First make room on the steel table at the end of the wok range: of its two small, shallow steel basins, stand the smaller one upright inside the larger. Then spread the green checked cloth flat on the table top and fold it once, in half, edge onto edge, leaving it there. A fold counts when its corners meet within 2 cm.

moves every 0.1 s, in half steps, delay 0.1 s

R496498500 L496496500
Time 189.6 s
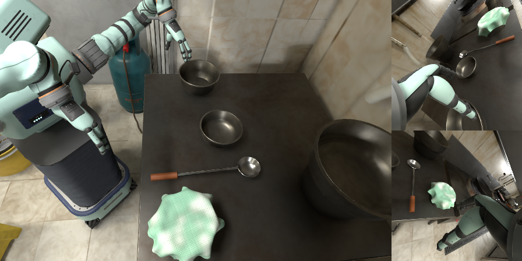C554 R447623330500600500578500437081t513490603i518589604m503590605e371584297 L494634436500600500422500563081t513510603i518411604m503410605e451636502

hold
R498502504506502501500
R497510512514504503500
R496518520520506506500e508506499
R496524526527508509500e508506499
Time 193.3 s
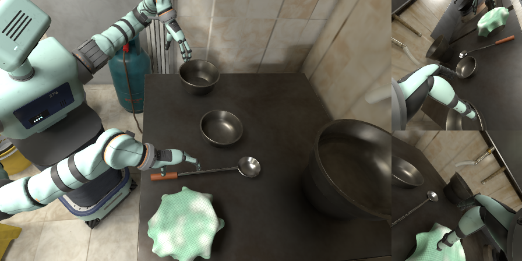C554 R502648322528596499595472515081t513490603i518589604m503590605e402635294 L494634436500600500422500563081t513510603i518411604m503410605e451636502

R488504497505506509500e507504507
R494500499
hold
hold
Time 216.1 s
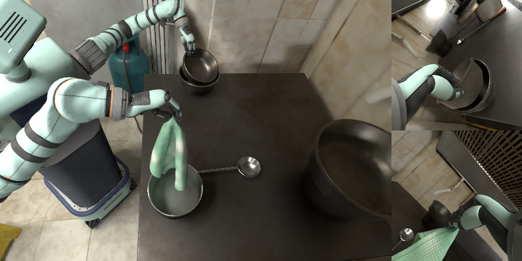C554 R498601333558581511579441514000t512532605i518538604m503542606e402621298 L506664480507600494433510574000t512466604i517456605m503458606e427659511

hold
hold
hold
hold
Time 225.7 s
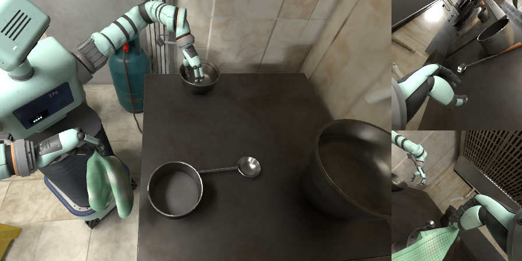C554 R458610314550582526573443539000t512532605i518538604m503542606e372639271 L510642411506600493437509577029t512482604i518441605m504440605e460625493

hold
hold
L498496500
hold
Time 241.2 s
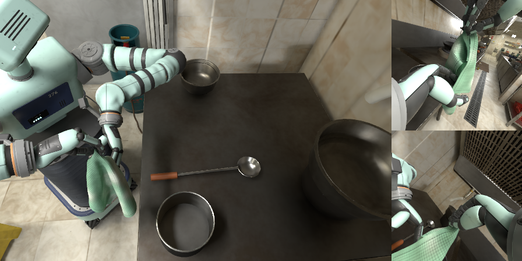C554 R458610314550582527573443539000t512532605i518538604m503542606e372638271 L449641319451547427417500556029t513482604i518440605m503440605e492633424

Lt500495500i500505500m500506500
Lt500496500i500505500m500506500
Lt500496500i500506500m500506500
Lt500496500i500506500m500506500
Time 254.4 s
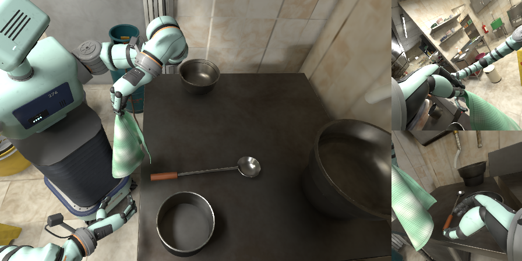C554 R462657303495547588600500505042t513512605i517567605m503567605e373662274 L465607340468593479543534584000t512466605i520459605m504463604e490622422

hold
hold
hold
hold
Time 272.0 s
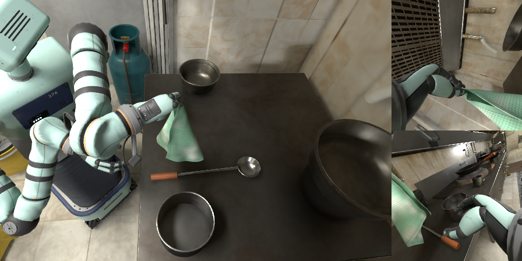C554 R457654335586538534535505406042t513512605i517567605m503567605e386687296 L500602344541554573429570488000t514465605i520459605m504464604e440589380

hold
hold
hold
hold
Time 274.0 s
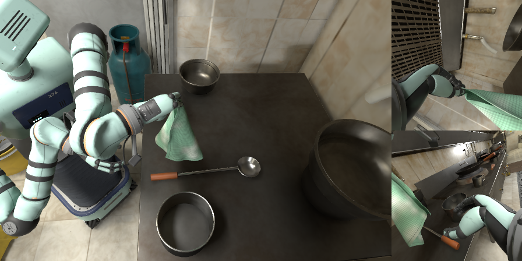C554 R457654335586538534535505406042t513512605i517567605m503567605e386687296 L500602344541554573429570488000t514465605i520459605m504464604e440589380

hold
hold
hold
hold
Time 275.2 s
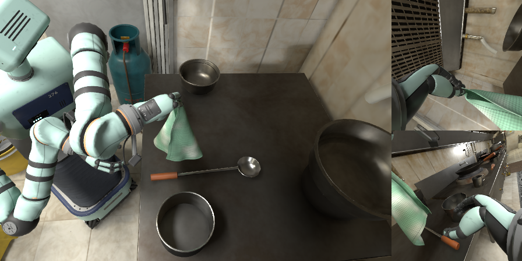C554 R457654335586538534535505406042t513512605i517567605m503567605e386687296 L500602344541554573429570488000t514465605i520459605m504464604e440589380

hold
hold
hold
hold
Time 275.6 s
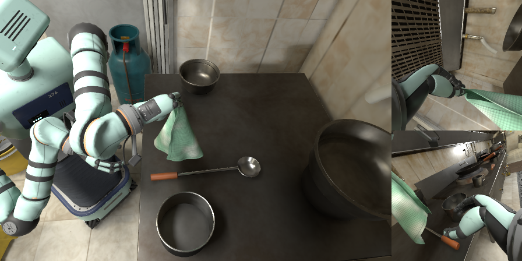C554 R457654335586538534535505406042t513512605i517567605m503567605e386687296 L500602344541554573429570488000t514465605i520459605m504464604e440589380

hold
hold
hold
hold
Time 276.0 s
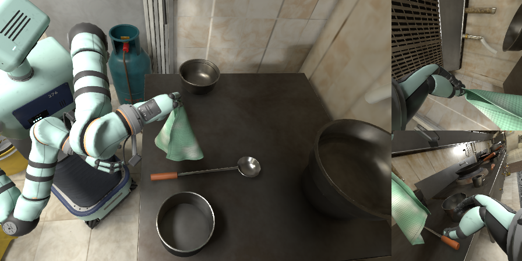C554 R457654335586538534535505406042t513512605i517567605m503567605e386687296 L500602344541554573429570488000t514465605i520459605m504464604e440589380

hold
hold
hold
R516498500500498500500e502500502
R538500498e505504509
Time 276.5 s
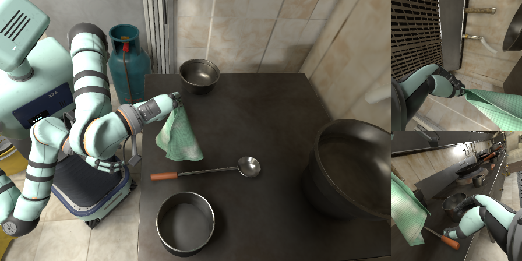C554 R458654335586538534535505406042t513512605i517567605m503567605e386687296 L500602344541554573429570488000t514465605i520459605m504464604e440589380

R557502495498496502500e511504515
R569502495498494502500e514502519
R573502495498494502500e518502522
R575504493498494500500e520500522
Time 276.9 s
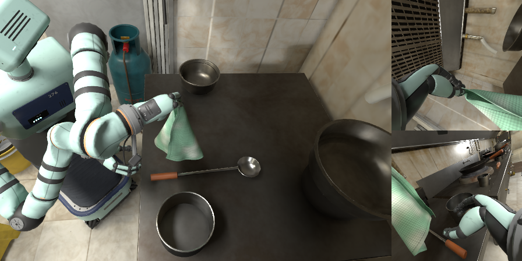C554 R471655334584540537538505408042t513512605i517567605m503567605e388687300 L500602344541554573429570488000t514465605i520459605m504464604e440589380

R575504493498492500500e521486510
R571502495498494500500e522472498
R556500499498496500500
R542498504
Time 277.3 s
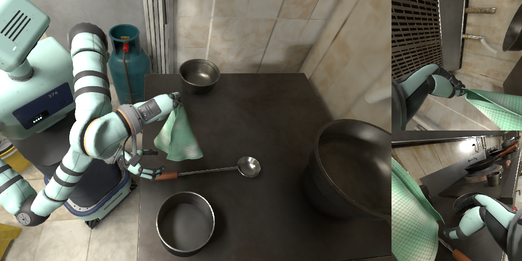C554 R487656333582541540542504409042t513512605i517567605m503567605e393684303 L500602344541554573429570488000t514465605i520459605m504464604e440589380

R533496507
R527496507
R524496504e512480497
R520498502e509478491
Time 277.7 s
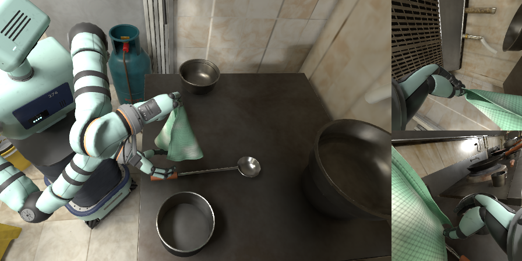C554 R495656334582541540543504410042t513512605i517567605m503567605e397681304 L500602344541554573429570488000t514465605i520459605m504465604e440588380

R516496502e507482495
R510496501
R504496502
hold
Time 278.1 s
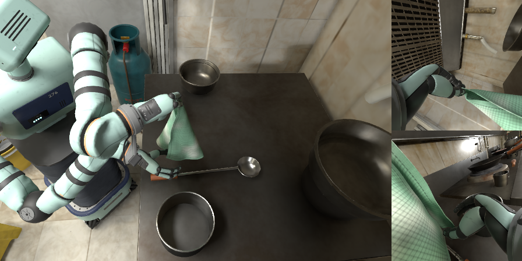C554 R498656334582541540543504410042t513512605i517567605m503567605e399677304 L500602344541554573429570488000t514465605i520459605m504465604e440588380

hold
hold
hold
Rt500504500i500497500m500497500
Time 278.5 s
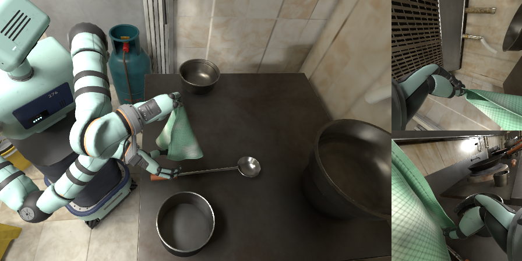C554 R498656334582541540543504410042t513512605i517567605m503567605e399677304 L500602344541554573429570488000t514465605i520459605m504465604e440588380

Rt500505500i500495500m500496500
Rt500505500m500496500
Rt500505500i500496500m500496500
Rt500504500i500496500m500496500
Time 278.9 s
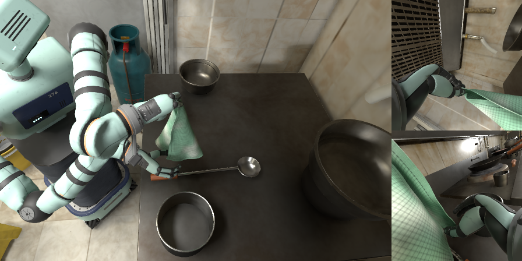C554 R498656334582541540543504410034t513516605i517562605m504563605e399677304 L500602344541554573429570488000t514465605i520459605m504465604e440588380

Rt500504500i500496500m500496500
Rt500504500i500496500m500496500
Rt500505500i500496500m500496500
Rt499505500i500496501m500496501
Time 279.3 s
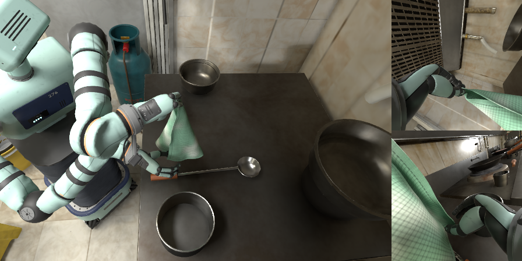C554 R498656334582541540543504410024t513521605i517557605m504558605e399677304 L500602344541554573429570488000t514465605i520459605m504465604e440588380

Rt499505499i500496500m500496500
Rt500504500i500495500m500495500
Rt500504500i500494500m500495500
Rt500503500i500495500m500495500
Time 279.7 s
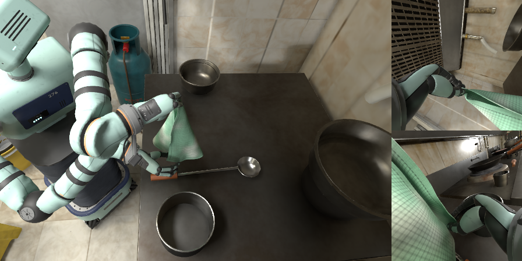C554 R498656334582541540543504410014t513526604i517552605m504553605e399677304 L500602344541554573429570488000t514465605i520459605m504465604e440588380

Rt500504500i500494500m500495500
Rt500505500i500494500m500495500
Ri500494500m500495500
Rt500505500i500495499m500495500
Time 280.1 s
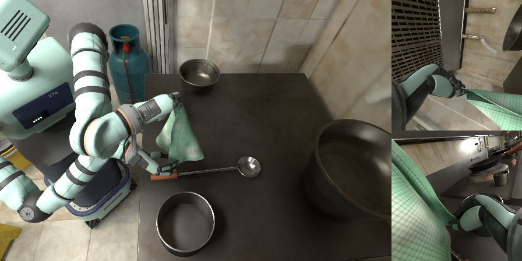C554 R498656334582541540543504410003t513531605i517546606m504547605e399677304 L500602344541554573429570488000t514465605i520459605m504465604e440588380

Rt500505500i500493498m500495500
Rt500506500m500494500
Rm500494499
Rt501511497i499493498m500496498
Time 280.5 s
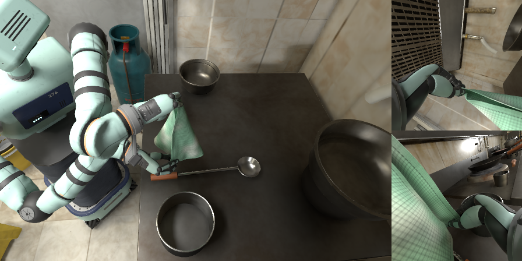C554 R498656334582541540543504410000t512531606i518543606m503542607e399677304 L500602344541554573429570488000t514465605i520459605m504465604e440588380

Rt502518493i498489495m501494496
R500496504t502523491i498486494m501492496
hold
Rm500492496
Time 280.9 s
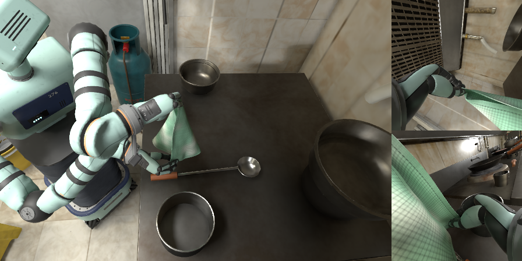C554 R498656334582541540543504410000t512532606i517542605m504541606e399677304 L500602344541554573429570488000t514465605i520459605m504464604e440588380

R498498504
hold
R500496504
R500496504
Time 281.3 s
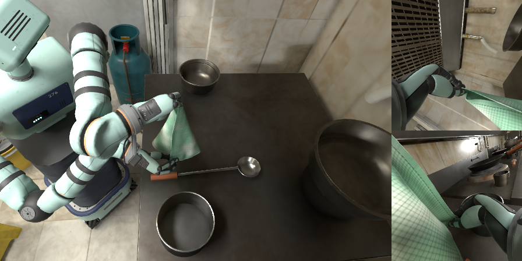C554 R498656334582541540543504410000t511532606i518541605m503541606e399677304 L500602344541554573429570488000t514465605i520459605m504464604e440588380

hold
R498498504
R497496506
hold
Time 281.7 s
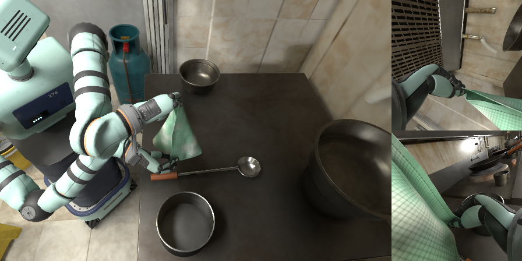C554 R499656335582541540543504410000t511532606i518541605m503541606e400677304 L500602344541554573429570488000t514465605i520459605m504464604e440588380

hold
R500498504
hold
hold
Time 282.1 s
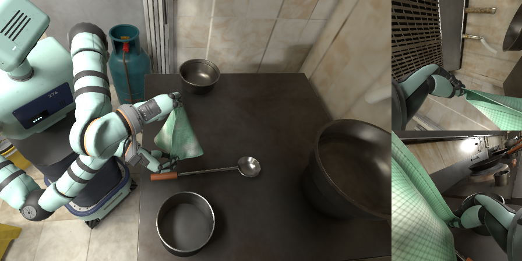C554 R499656335582541540543504410000t511532606i518541605m503541606e400677305 L500602344541554573429570488000t514465605i520459605m504464604e440588380

R498496502
hold
hold
hold
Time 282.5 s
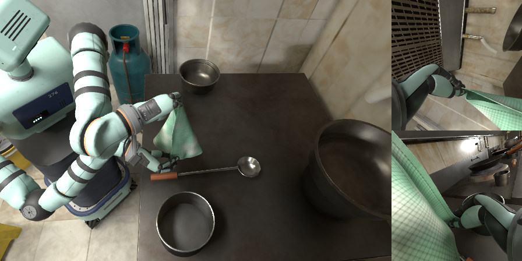C554 R499656335582541540543504410000t511532606i518541605m503541606e400677305 L500602344541554573429570488000t514465605i520459605m504464604e440588380

hold
hold
hold
hold
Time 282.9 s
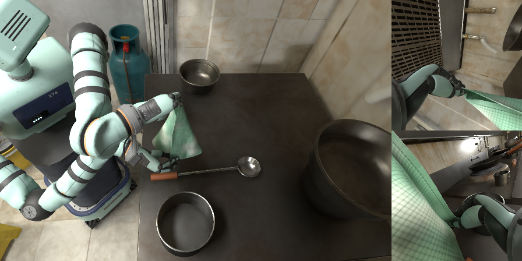C554 R499656335582541540543504410000t511532606i518541605m503541606e400677305 L500602344541554573429570488000t514465605i520459605m504464604e440588380

hold
hold
hold
hold
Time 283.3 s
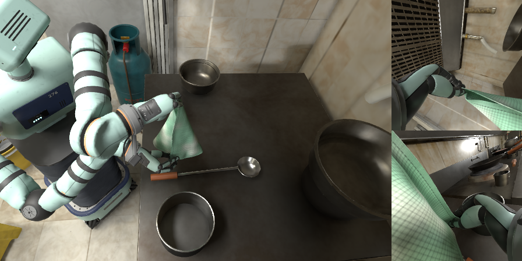C554 R499656335582541540543504410000t511532606i518541605m503541606e400677305 L500602344541554573429570488000t514465605i520459605m504464604e440588380

hold
hold
hold
hold
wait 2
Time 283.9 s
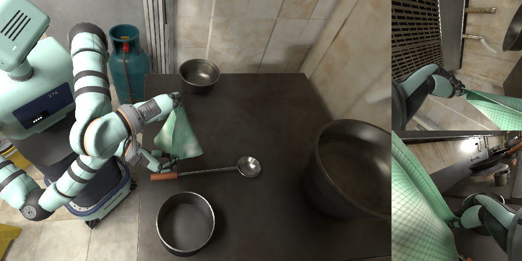C554 R499656335582541540543504410000t511532606i518541605m503541606e400677305 L500602344541554573429570488000t514465605i520459605m504465604e440588380

hold
hold
hold
hold
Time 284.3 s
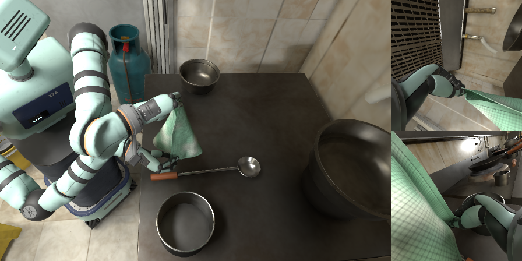C554 R499656335582541540543504410000t511532606i518541605m503541606e400677305 L500602344541554573429570488000t514465605i520459605m504465604e440588380

hold
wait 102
R506488505494498499500 L508496517496506502500
R513478507490498497500 L523494532492514503500
R521470512484498494500 L533494549488522503500
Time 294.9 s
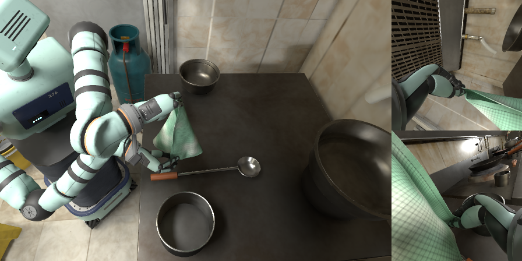C554 R499656335582541540543502410000t511532606i518541605m503541606e400676305 L501602345542555572429569488000t514465605i520459605m504465604e441587382

R527464515480498494500 L542494560484528504500e568466603
R529462515478496494500 L544492564481532506500e579480614
R529462515478496494500 L546494563483532506500
R527464513481496492500 L544500561484530504500e577518614
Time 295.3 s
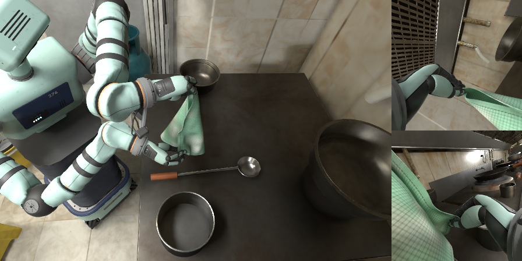C554 R505649338582543536545488412000t511533606i518540605m503541606e405669306 L510601356553564556425566496000t514465605i520459605m504464604e454579404

R527466513481496492500 L545504559484530504500e582540612
R527468513479496492500 L547508559482530504500e572552611
R527470515478496494500 L546514563482530504500
R527472513480498494500 L544520561484530504500
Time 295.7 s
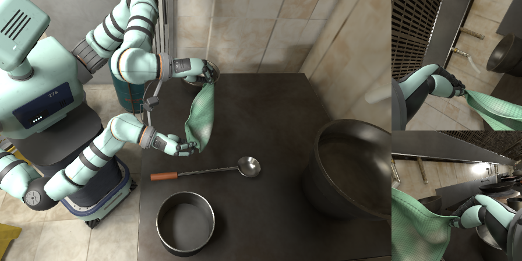C554 R512642341584544532547472416000t511533606i518540605m503541606e409661308 L521603368561572533423563506000t513465605i520459605m504464604e470585431

R525472512481498492500 L545524559484530504500
R525478514481496492500 L545530557484530504500
R525480514480496494500e513466515 L543532554483530506500
R525482514480496494500e512466517 L543534554483530506500
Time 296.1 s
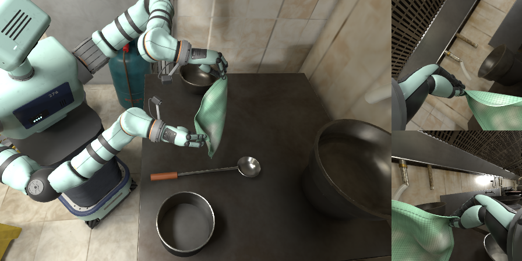C554 R519637344585545527547457423000t511533606i518540605m503541606e412654312 L531609381564577509423562516000t513465605i520459605m504464604e476599455

R527484517479496492500e514472523 L543536552484530504500
R526488519481496492500e513476529 L541542550484530504500
R526494519480496494500e513478531 L542544548484530504500
R526496521480498494500 L542546546484530504500
